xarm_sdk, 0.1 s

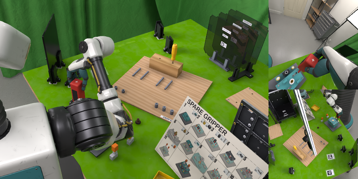R 510 -265 294, -6 5 -100, 64 77 0, 33, tips 26 21 126, 21 71 127, 3 68 126, -12 59 122, -27 61 109. Base. Camera -435 -99 1088, 69 -31 -66, -38 -92 3
arm.set_servo_cartesian([509.6, -265.2, 293.8, 180.0, -4.4, 140.0])
arm.set_gripper_position(295)
arm.move_thumb(26.1, 21.1, 125.7)
arm.move_index(21.2, 71.0, 127.0)
arm.move_middle(3.0, 67.9, 125.7)
arm.move_ring(-12.2, 58.9, 121.8)
arm.move_little(-27.5, 60.6, 109.3)
base.move(0.0, 0.0, 0.0)

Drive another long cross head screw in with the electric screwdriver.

arm.set_servo_cartesian([509.1, -264.6, 288.3, 180.0, -4.4, 140.0])
arm.set_gripper_position(162)
arm.move_thumb(24.6, 68.8, 104.9)
arm.move_index(19.9, 38.9, 115.0)
arm.move_middle(4.4, 50.6, 118.1)
arm.move_ring(-12.2, 58.8, 121.8)
arm.move_little(-27.0, 60.0, 109.1)
base.move(0.0, 0.1, 0.0)
